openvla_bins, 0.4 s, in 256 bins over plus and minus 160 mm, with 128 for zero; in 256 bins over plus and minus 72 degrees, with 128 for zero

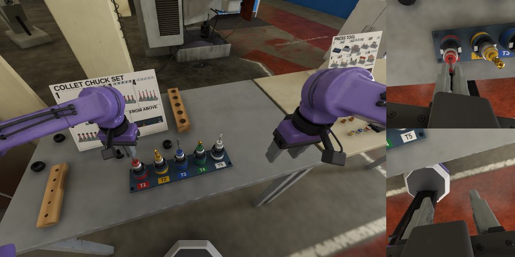R 247 72 427, 0 66 76, 98 -15 13, 59. L -209 81 511, 0 66 75, 100 2 -1, 7. Base. Head 0 49. Camera 1472, 0 -66 -75

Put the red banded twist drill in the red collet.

128 128 128 128 128 128 161 128 130 129 128 128 128 0 128 128 128 128 128
